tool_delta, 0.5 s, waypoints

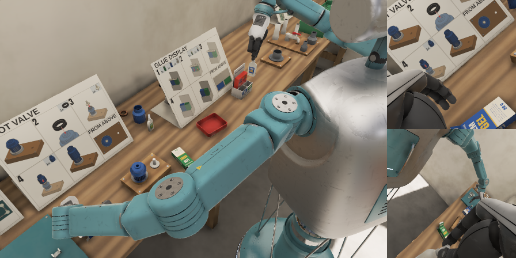R 220 534 907, -4 100 -6, -50 -7 -86, 0, tips 15 36 124, 16 54 126, 7 45 62. L -322 785 407, 10 99 10, 70 0 -71, 56, tips 15 -11 124, 21 -82 125, 4 -82 125. Base. Camera 1628, 0 71 71, 100 0 0

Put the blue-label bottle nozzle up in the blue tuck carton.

R500500500t501507498i501492497m500500500 L494500566500500500499t499500500i500500500m500500500 B500500500
